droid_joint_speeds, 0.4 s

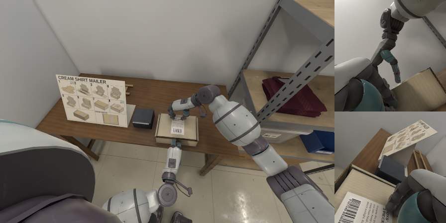R joints 45 22 -54 99 66 -71 -38, 539 108 99, 0 5 -100, -4 100 5, 33, tips 16 32 153, 30 85 154, 6 85 154. L joints -13 24 -47 117 91 63 -84, 387 68 50, 76 13 -64, -61 -17 -77, 0, tips 21 -48 153, 30 -65 155, 6 -62 153. Torso joints 564. Base. Camera 102 24 755, 56 20 -80, 33 -94 0

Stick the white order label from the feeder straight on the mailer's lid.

[-0.07, 0.06, -0.01, 0.15, -0.05, 0.01, 0.08, 0.69, 0.011, 0.000, -0.001, 0.000, 0.000, 0.000, 0.000, 0.000, 0.000, 0.00, 0.00, 0.00, 0.00, 0.00, 0.00, 0.00, 1.00, 0.006, -0.056, -0.022, -0.003, 0.040, -0.017, 0.000, 0.021, -0.008, 0.000, 0.000, 0.000, 0.000]
